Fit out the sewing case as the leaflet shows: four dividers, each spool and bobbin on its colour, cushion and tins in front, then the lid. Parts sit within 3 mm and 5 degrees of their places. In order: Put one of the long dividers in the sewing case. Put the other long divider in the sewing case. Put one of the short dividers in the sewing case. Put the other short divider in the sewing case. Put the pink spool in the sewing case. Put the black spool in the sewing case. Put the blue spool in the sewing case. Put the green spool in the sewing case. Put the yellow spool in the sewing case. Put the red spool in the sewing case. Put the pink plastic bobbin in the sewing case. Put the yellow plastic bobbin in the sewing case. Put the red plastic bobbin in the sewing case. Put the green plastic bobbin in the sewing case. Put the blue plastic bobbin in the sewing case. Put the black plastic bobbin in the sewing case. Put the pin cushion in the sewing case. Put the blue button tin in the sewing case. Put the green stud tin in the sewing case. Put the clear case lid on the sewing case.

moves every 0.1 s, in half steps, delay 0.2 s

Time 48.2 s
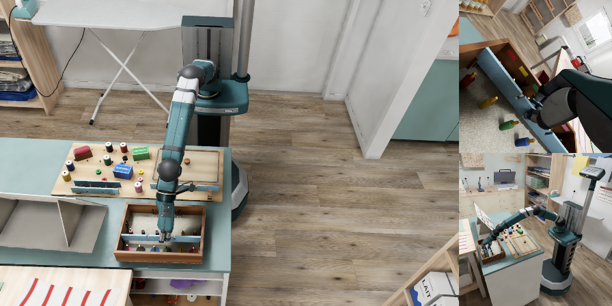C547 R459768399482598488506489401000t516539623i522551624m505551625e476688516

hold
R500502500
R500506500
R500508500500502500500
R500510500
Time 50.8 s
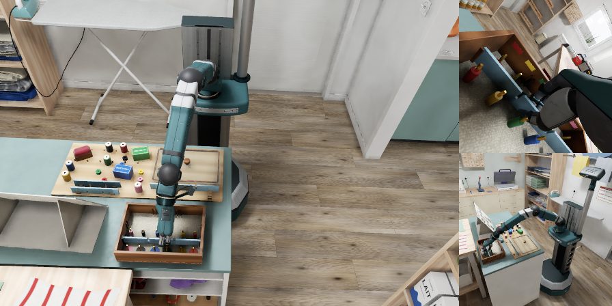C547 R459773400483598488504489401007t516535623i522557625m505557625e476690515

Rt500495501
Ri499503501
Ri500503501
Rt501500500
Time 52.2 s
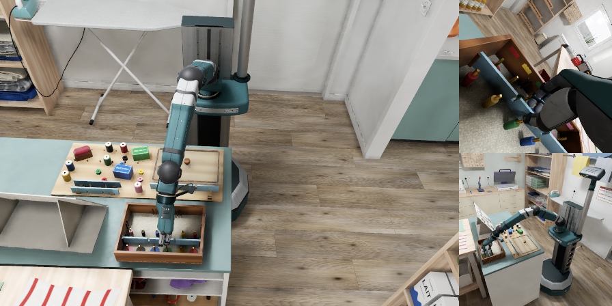C547 R459770399483598488505488401015t515531625i521562626m504560625e476689515

hold
Rt500501500
hold
R500492500
R499480501
R499460504
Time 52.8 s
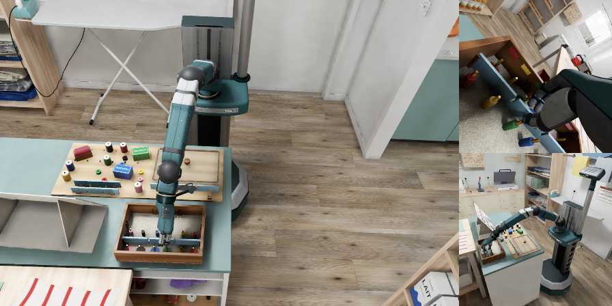C547 R459770399483598488505488401013t515532625i521561625m504560625e476688515

R500450508m500501500
R501454524501500499500
R505468542503500500500t500499500i500501500m500502500
R512484564506498500500
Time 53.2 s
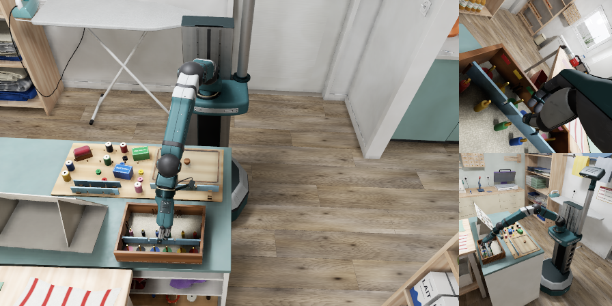C547 R459761402483598488504489401014t515532625i521561625m504561625e476683519

R521494578t500498500i500502500m500502500
R526500584506498500500
R526502586507498499500t500498500i500502500m500502500
R526504589507498499500
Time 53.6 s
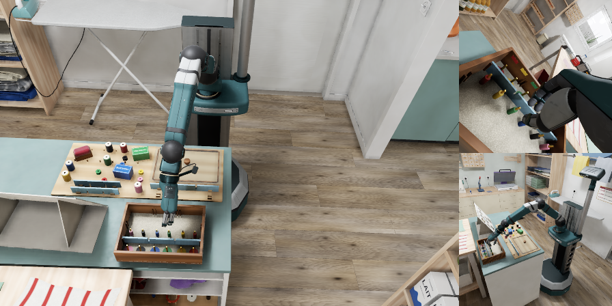C547 R463759417483598490506491401017t515531625i521563625m504563625e478670529

R525502591506498500500t500498500i500502500m500502500
R523500589506498500500
R522498588507498499500t500498500i500502500m500502500
R521498584508498500500
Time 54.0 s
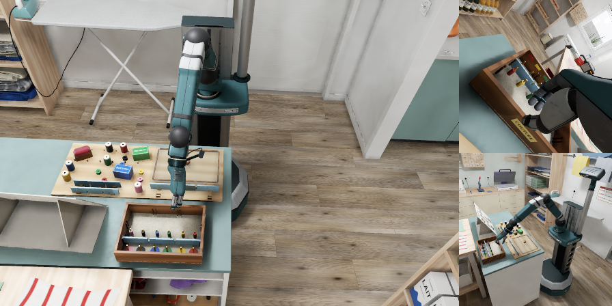C547 R468759435483598493507494400021t515529625i521565625m504565625e481660540

R519500579t500498500i500502500
R515510572506498500500m500501500
R514520562506498500500
R508530542506498500500
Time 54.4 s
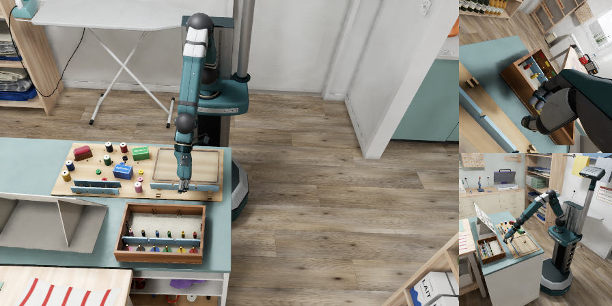C547 R471760452483599496509498400025t515527625i521567625m504567625e483653551

R504536524
R500532508
R500520503
R500508500
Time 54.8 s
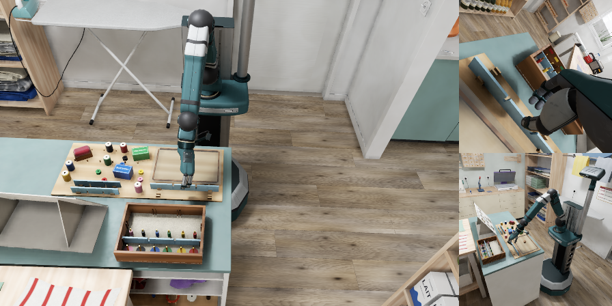C547 R473766458483599498510500400025t515527625i521567625m504567625e483653551

hold
hold
hold
R500506500
R499514499
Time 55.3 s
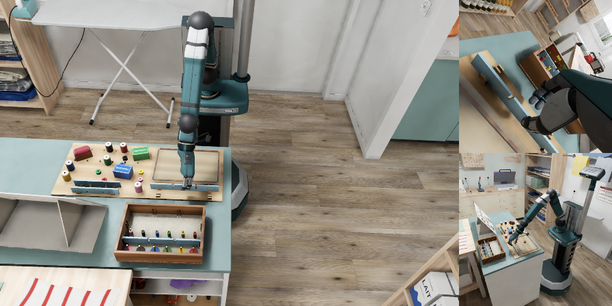C547 R473767458483599498510500400025t515527625i521567625m504567625e483654551

R499522499
R499526499
R500522500
R501514501
